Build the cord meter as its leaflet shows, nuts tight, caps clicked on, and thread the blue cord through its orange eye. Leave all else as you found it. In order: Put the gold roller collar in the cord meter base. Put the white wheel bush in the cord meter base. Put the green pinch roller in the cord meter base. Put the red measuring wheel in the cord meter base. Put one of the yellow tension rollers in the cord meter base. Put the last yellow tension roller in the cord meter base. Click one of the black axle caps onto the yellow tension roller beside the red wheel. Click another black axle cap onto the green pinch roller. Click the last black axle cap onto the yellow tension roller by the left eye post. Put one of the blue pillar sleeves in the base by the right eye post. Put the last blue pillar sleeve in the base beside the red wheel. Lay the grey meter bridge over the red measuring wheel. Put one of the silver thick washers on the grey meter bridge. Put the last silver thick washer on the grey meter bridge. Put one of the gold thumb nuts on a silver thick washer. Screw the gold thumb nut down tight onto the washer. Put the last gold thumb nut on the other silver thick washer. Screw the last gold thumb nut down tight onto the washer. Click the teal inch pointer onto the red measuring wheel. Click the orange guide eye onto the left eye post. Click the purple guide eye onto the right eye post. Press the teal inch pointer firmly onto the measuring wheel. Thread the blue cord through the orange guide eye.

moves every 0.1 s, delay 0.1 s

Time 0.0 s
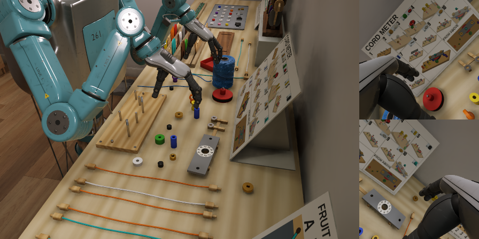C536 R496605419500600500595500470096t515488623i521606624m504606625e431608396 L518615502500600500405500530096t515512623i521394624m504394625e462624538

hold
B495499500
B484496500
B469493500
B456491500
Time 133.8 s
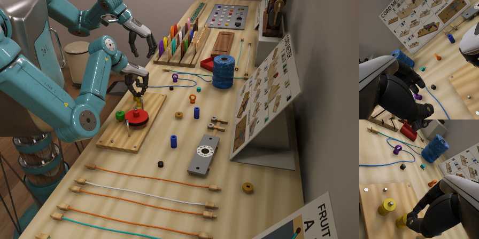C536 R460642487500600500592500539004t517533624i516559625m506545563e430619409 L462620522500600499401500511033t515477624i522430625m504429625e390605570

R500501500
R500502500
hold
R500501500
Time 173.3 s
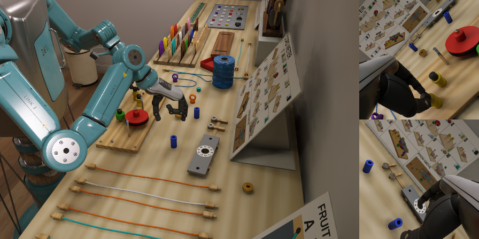C536 R492631433499600500600501499039t515510624i515584625m506543574e433614376 L455642498500600500405500530004t515466624i516440625m506455563e385617557

L499501500
L500501500
L500502500
hold
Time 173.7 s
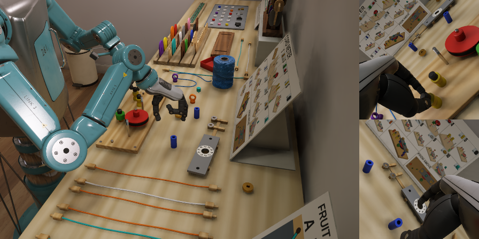C536 R492631433499600500600501499039t515510624i515584625m506543574e433614376 L455642498500600500405500530004t515466624i516440625m506455563e385617557

L500502500
hold
L500501500
L500501500
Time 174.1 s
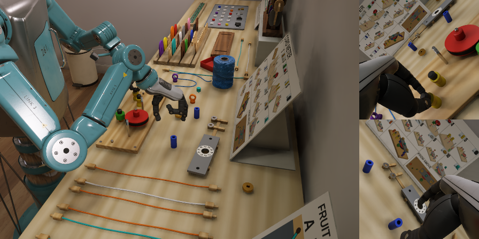C536 R492631433499600500600501499039t515510624i515584625m506543574e433614376 L455643498500600500405500530004t515466624i516440625m506455563e385617557

L500501500
L500501500
L500501500
L500501500
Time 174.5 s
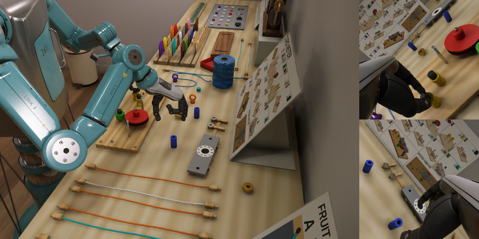C536 R492631433499600500600501499039t515510624i515584625m506543574e433614376 L455643498500600500405500530004t515466624i516440625m506455563e385617557

L500501500
L500502500
hold
L500502500
hold
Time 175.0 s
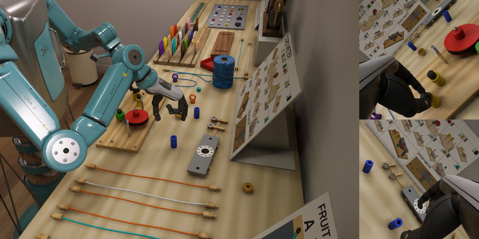C536 R492631433499600500600501499039t515510624i515584625m506543574e433614376 L455644498500600500405500530004t515466624i516440625m506455563e385617557

L500500500
hold
hold
hold
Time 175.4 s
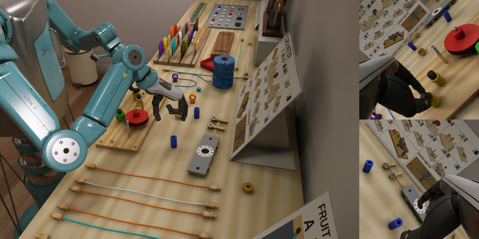C536 R492631433499600500600501499039t515510624i515584625m506543574e433614376 L455644498500600500405500530004t515466624i516440625m506455563e385617557

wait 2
Lt502482494i503518493
L500502500
L500504500
L500504500
L500505500
hold
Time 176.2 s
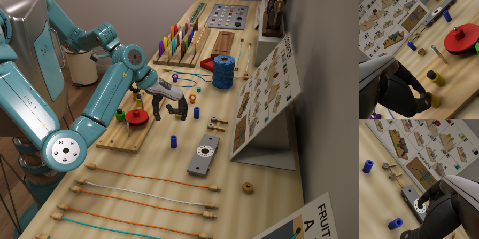C536 R491631433499600500600501499039t515510624i515584625m506543574e433614376 L455644498501600500405501530004t515466624i516441625m506455563e384617557

L500505500
hold
L499505500
hold
L500506500
hold
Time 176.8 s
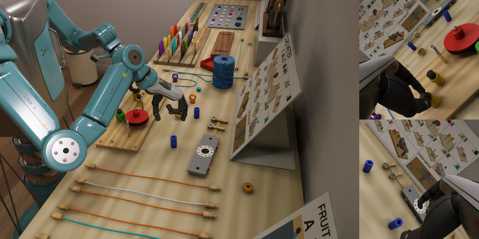C536 R491631433499600500600501499039t515510624i515584625m506543574e433614376 L455644498501600500405501530004t515467624i516441625m506455563e384618557

hold
L500502500
L500503500t502483494i503516494
Lt502484495i503515495
L499503500t502485495i503514495
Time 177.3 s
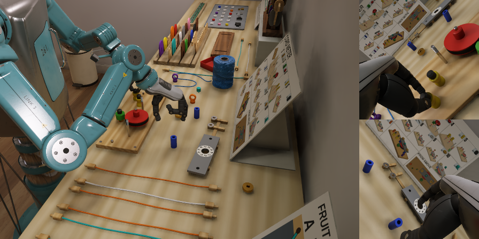C536 R492631433499600500600501499039t515510624i515584625m506543574e433614376 L455644498501600500405501530004t515467624i516441625m506455563e384618557

L499502500i502513495
Lt501486496
L500501500
hold
L500500500t502487496i502513496
